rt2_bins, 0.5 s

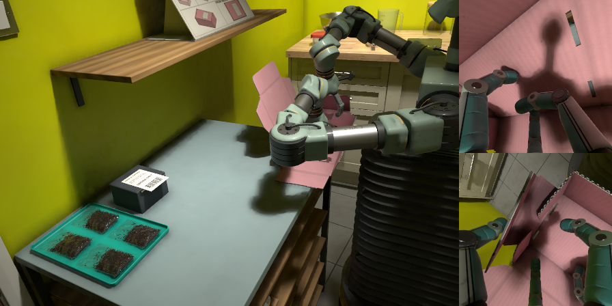R 398 -96 899, 2 -36 -93, -5 93 -36, 86, tips 0 -53 146, 43 25 146, -43 25 147. L 397 57 812, 3 -25 -97, -6 97 -25, 49, tips 0 -21 116, 31 -20 145, -33 -21 147. Base. Camera 87 1147 1413, 45 -75 -48, -88 -47 -8

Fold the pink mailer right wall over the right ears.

0 128 116 162 190 131 129 105 128 129 127 128 128 128 128 128 128 128 128 128 128 128 128 168 128 128 128 128 128 128 128 128 128 128 128 128
